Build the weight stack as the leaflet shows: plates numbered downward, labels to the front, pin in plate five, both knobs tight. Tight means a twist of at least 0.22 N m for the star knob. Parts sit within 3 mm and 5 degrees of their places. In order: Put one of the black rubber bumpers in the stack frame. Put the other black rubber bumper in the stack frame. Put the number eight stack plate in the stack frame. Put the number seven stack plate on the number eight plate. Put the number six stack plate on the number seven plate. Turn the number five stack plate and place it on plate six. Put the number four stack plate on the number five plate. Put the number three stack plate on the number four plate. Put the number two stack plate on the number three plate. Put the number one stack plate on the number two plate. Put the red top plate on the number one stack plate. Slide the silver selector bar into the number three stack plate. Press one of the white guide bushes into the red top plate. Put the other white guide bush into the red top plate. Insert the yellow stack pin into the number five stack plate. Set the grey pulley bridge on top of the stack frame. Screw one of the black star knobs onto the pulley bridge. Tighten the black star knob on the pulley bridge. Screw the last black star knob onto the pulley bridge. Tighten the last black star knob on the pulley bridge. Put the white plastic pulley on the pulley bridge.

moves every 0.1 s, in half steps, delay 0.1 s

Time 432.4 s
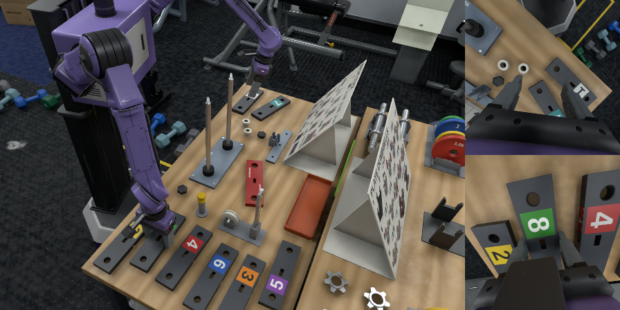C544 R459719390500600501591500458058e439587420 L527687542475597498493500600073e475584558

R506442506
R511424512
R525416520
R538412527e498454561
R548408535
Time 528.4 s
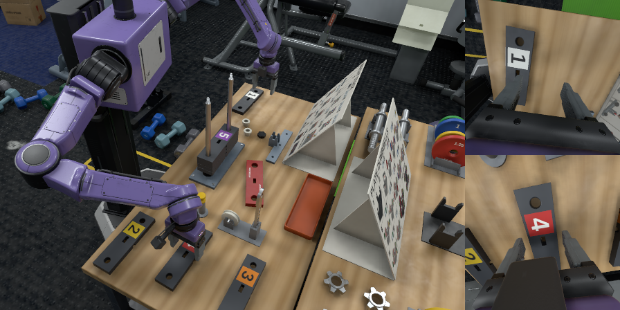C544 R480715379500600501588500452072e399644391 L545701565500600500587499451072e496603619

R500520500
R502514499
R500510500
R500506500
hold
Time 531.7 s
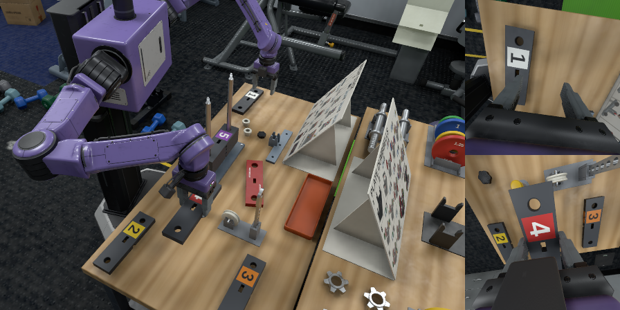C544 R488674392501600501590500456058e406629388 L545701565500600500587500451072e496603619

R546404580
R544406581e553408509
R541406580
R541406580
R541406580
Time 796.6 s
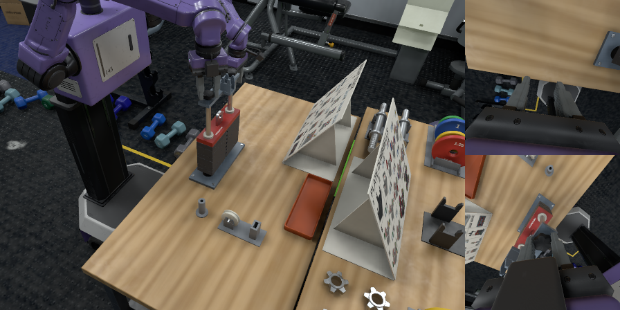C544 R491638457500600499403500477032e409566467 L513685546500600500456500410047e484628626

R500500500500626500500
R500500500500622500500e505502529
R500500500500606500500
R500500500500582500500
R500500500500548500500
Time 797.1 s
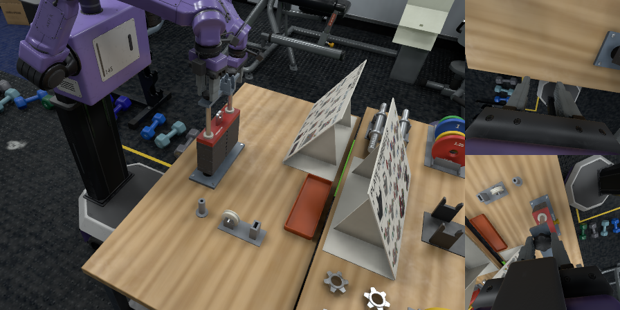C544 R491638456499600499424500566032e410567472 L513685546500600500456500410047e484628626

hold
hold
hold
R500500500500502500514
hold
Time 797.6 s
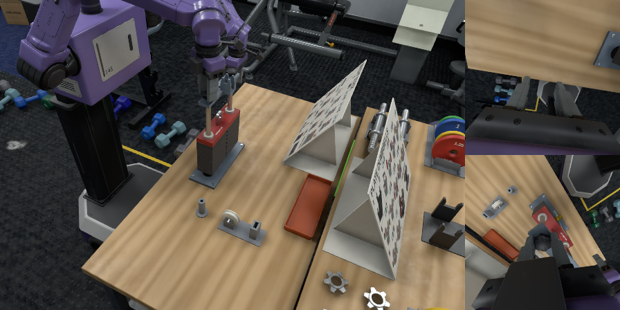C544 R491638456499600499440500580032e410567474 L513685546500600500456500410047e484628626

hold
hold
R500498500500496500500
R500500500500478500500
R500500500500452500500e495496475
R500500500500420500500e490496446
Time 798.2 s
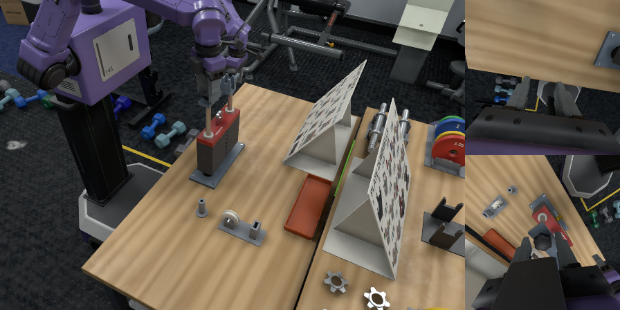C544 R491638456499600499435500576046e410567472 L513685546500600500456500410047e484628626

R500500500500394500500
R499500498500380500500
R499500498500374500500e493502439
R498500501500374500500
R501500502500374500500
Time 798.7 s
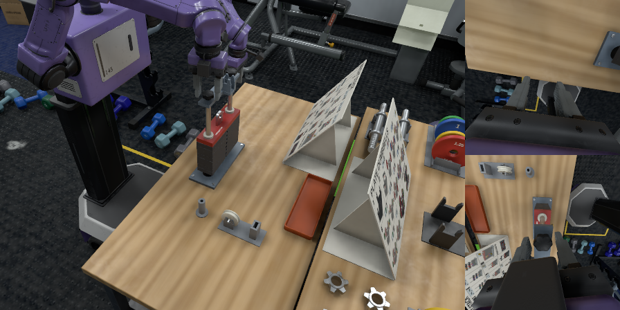C544 R491638456500600499401500512046e409567462 L513685546500600500456500410047e484628626

R500500500500374500500
R500498500500374500500e500518440
R500498500500374500500
R500500500500374500500
R500500500500374500500
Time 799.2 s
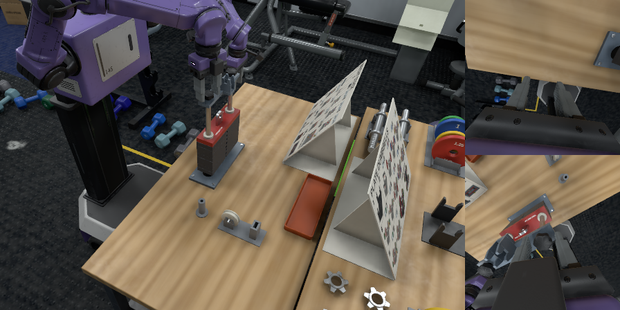C544 R491638457501600499435500424046e408570448 L513685546500600500456500410047e484628626

R500500500500374500500
R498500501498374501500
R500500500500374500500
R500500500500374500500
R500500500500374500500e509538456
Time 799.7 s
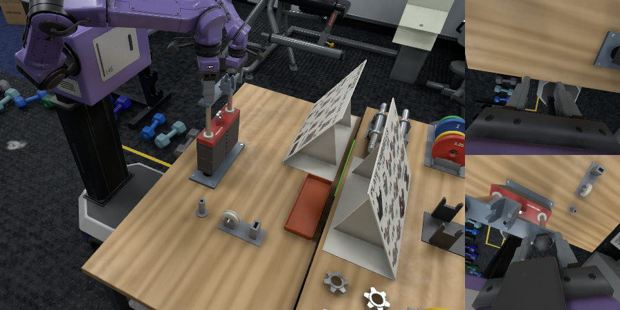C544 R491638457501600500527499404046e409575438 L513685546500600500456500410047e484628626

R500500500498374501500
R500502500498374501500
R499500498500374500500e513540463
R499500498500374500500
R499500498500374500500
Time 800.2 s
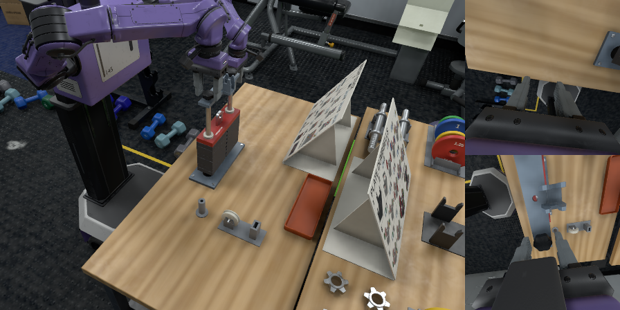C544 R491638457501600501598500478046e412585427 L513685546500600500456500410047e484628626

R500502500500374500500e515544473
R500500500500374500500
R500500500500374500500
R500500500500374500500e517544481
R498502501500374500500
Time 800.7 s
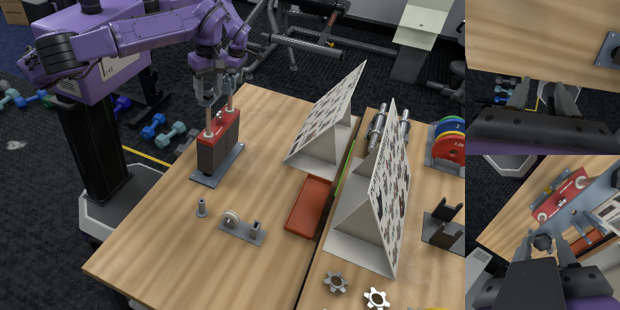C544 R491638456500600501572500569046e415594422 L513685546500600500456500410047e484628626

R500502500500374500500
R500500500500374500500e516546488
R500500500500374500500
R500500500500378500500
R500500500500396500500e515538494
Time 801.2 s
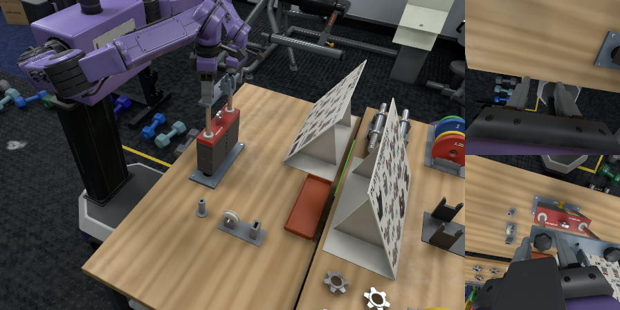C544 R491638456499600500483500599046e419604420 L513685546500600500456500410047e484628626

R500500500500420500500
R498500501500452500500
hold
hold
R500500500
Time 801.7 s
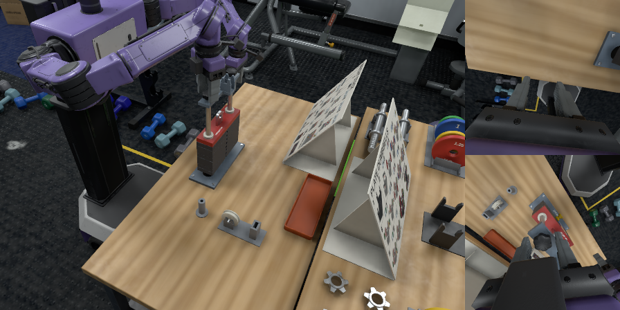C544 R491638456499600500440500580046e420608419 L513685546500600500456500410047e484627626

hold
R500500500500500500493
hold
R500500500500500500493
hold
R500500500500500500493
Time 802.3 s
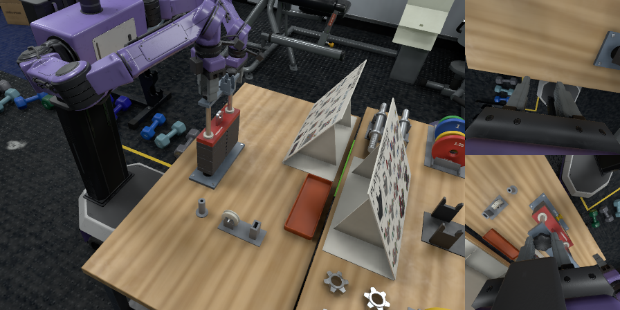C544 R491638456499600500440500580033e420608419 L513685546500600500456500410047e484627626

hold
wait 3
R500500500500504500500
R500500500500522500500
R500500500500546500500
R500500500500580500500e490474503
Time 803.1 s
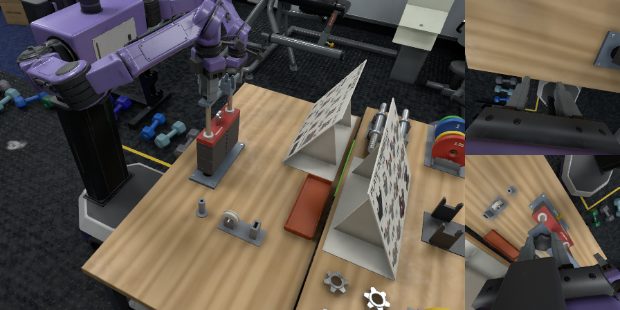C544 R491638456499600500443500582032e420608419 L513685546500600500456500410047e484627626

R500500500500606500500
R500500500500620500500
R500500500500624500500e484456512
R500500500500626500500
R500500500500626500500e486460515
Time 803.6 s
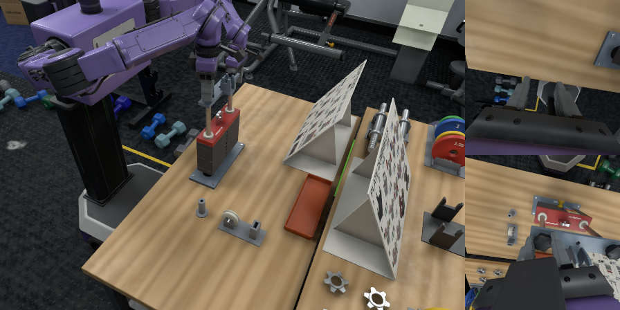C544 R491638456499600501526500597032e416598421 L513685546500600500456500410047e484628626

R500500500500626500500
R500500500500626500500
R500500500500628500500e487458521
R500500500500628500500
R500500500500626500500
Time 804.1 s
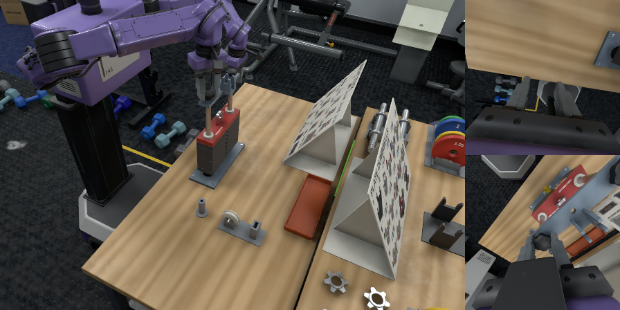C544 R491638456500600501591500541032e414590425 L513685546500600500456500410047e484628626

R500500500500626500500e489460529
R500500500500626500500
R500500500500626500500
R500500500500626500500e490462535
R500500500500626500500
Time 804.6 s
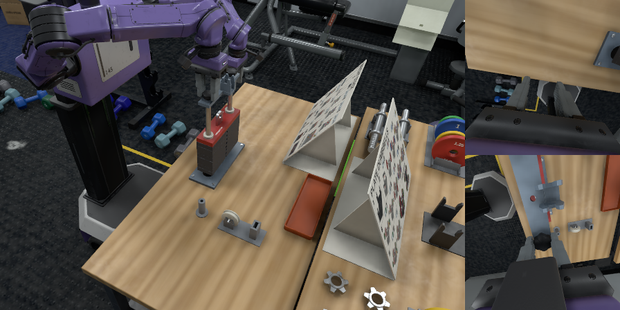C544 R491638457501600501579500439032e411579433 L513685546500600500456500410047e484628626

R500500500500626500500
R500500500500626500500e492466546
R500500500500626500500
R500500500500628500500
R500500500500628500500e495474551
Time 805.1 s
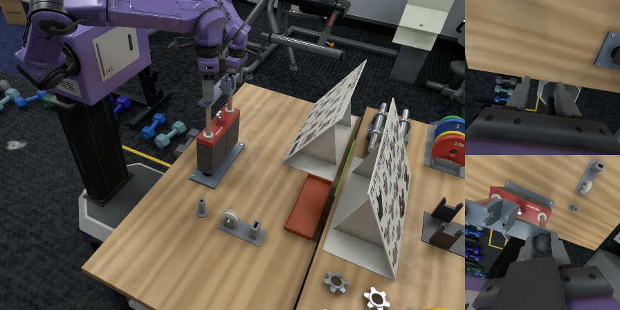C544 R491638457501600500503500400032e409573441 L513685546500600500456500410047e484628626

R500500500500626500500
R500500500500626500500
R500500500500626500500
R500500500500626500500e501486555
R500500500500626500500
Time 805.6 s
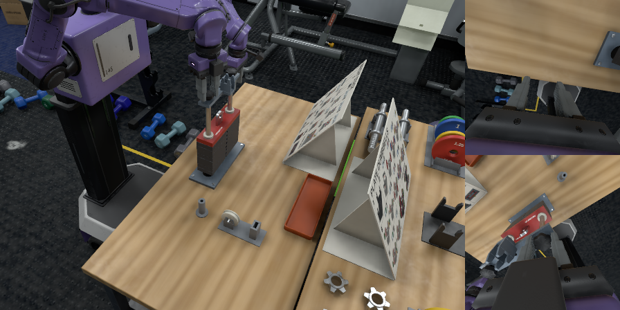C544 R491638457500600499418500442032e409568453 L513685546500600500456500410047e484628626

R500500500500626500500
R500500500498626501500
R500500500498626501500
R500500500498624501500e505500550
R500498500498606501500
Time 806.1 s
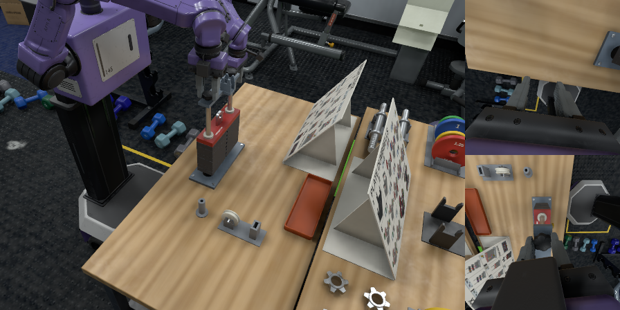C544 R491638456499600500410500545032e410566468 L513685546500600500456500410047e484628626

R500498500498580501500
R500498500500546500500
hold
R500498500500506500500
hold
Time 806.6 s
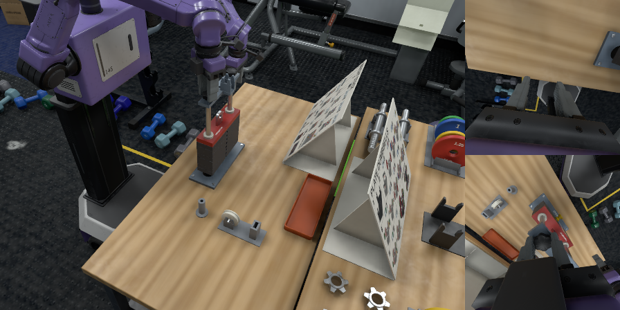C544 R491638456499600500440500580032e410567472 L513685546500600500456500410047e484628626

hold
R500498500500500500515
R500498500500500500514
hold
hold
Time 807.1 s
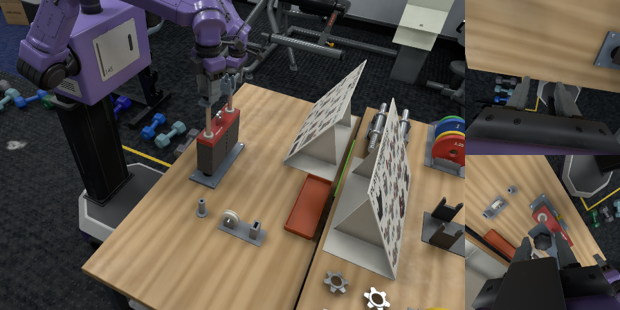C544 R491638456499600499440500580046e410567472 L513685546500600500456500410047e484628626

R498500501500496500500
R500500500500478500500
R500500500500454500500
R499500498500422500500
R500500500500396500500
R499500498500380500500
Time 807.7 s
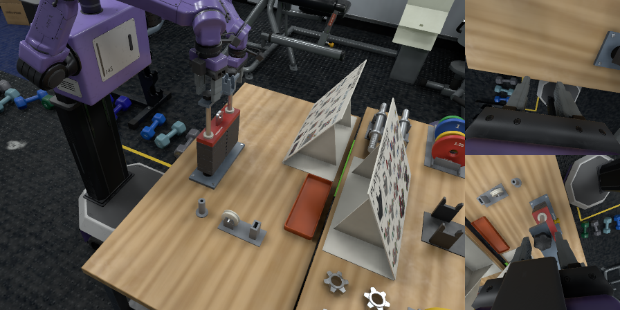C544 R491638456499600499413500549046e409566468 L513685546500600500456500410047e484628626

R500500500500374500500
R500500500500372500500e493506439
R500500500500374500500
R500500500500374500500
R500500500500374500500
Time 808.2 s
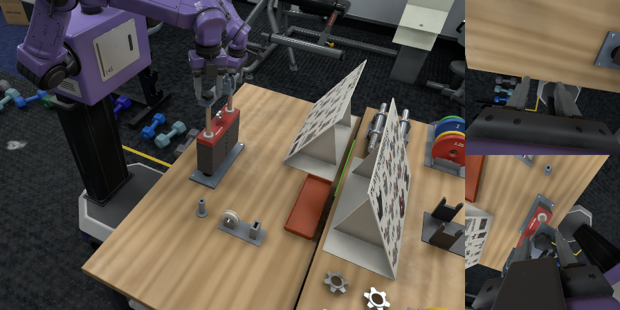C544 R491638457500600499407500464046e409567458 L513685546500600500456500410047e484628626

R498500501500374500500e500518440
R498500501500374500500
R499500498500374500500
R501502497500374500500
R500500500500374500500e507532448
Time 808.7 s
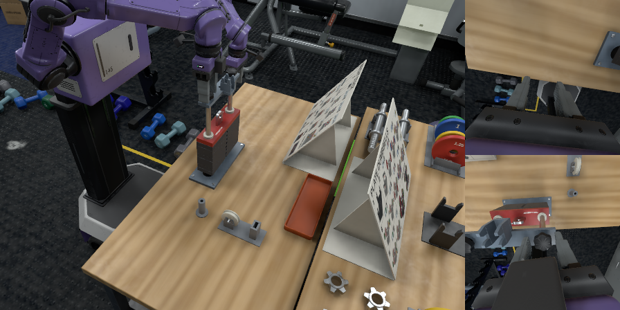C544 R491638457501600499478500402046e408571445 L513685546500600500456500410047e484628626

R500500500498374501500
R500500500498374501500
R500500500500374500500e509536456
R500500500500374500500
R500500500500374500500
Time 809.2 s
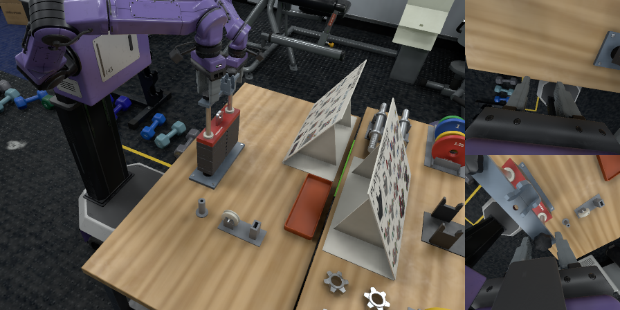C544 R491638457501600501576500435046e411580432 L513685546500600500456500410047e484628626

R500500500500374500500e511540464
R500500500500374500500
R499500498500374500500
R499500498498374501500e515544473
R498500501500374500500
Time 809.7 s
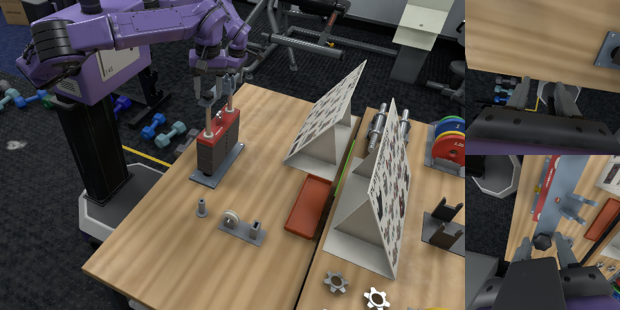C544 R491638456500600501596500527046e413589425 L513685546500600500456500410047e484628626

R500500500500374500500
R500502500500374500500e514544480
R500500500500374500500
R500500500500374500500
R500500500500374500500e518546487
